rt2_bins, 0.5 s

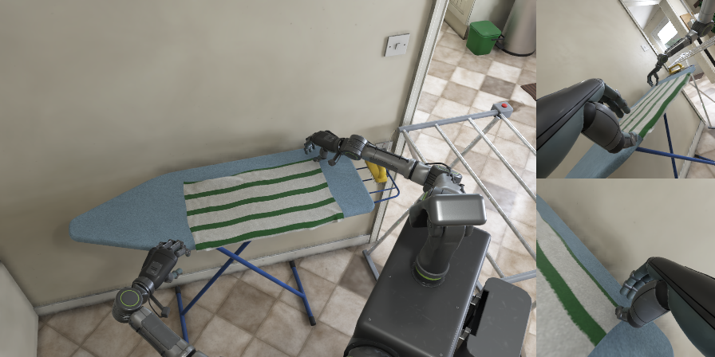R 621 -686 905, 35 -11 -93, 89 -27 37, 24, tips 18 35 148, 25 77 149, 5 76 149, -15 77 145, -32 80 130. L 721 40 1001, 5 -65 -76, -6 76 -65, 41, tips 18 -26 148, 25 -85 149, 5 -85 149, -15 -85 145, -33 -88 130. Camera 76 652 2313, 33 -59 -74, -87 -50 1

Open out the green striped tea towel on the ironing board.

0 127 129 135 127 127 128 175 127 122 128 128 132 128 128 133 128 128 133 128 128 132 128 128 127 127 127 127 130 150 128 131 128 128 123 128 128 124 128 128 124 128 128 124 128
